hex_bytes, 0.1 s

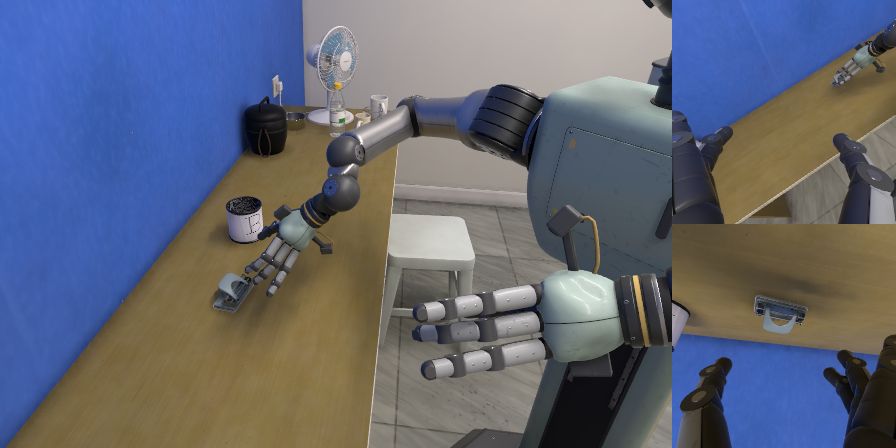R -157 597 859, -73 68 4, 6 12 -99, 123, tips 0 -71 145, 23 104 128, 0 69 147, -23 54 146. L 122 332 366, -84 40 36, 53 43 73, 116, tips 0 67 145, 23 -103 129, 0 -67 146, -23 -103 129. Camera 724, 0 52 86, 100 -1 0

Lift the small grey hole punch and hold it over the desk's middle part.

82D8138308688348B607480080080080080080080080080080080080080080080080080080012F800800800800800800800800800800800800
